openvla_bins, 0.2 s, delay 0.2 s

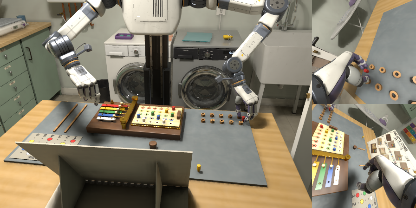R -250 -15 1012, 2 88 48, 78 29 -56, 30, tips 15 16 124, 15 77 125, 6 44 74, -10 40 66, -22 39 59. L 379 54 1145, 1 88 48, -59 -38 71, 25, tips 15 -27 124, 23 -66 126, 6 -67 125, -10 -40 66, -21 -39 60. Base. Camera 1490, -2 -88 -48

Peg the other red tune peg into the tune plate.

128 128 128 128 128 128 78 128 128 128 128 128 128 128 128 128 128 128 128 128 128 128 128 128 128 128 128 128 60 128 126 128 128 131 128 128 130 128 128 128 128 128 128 128 128 128 128
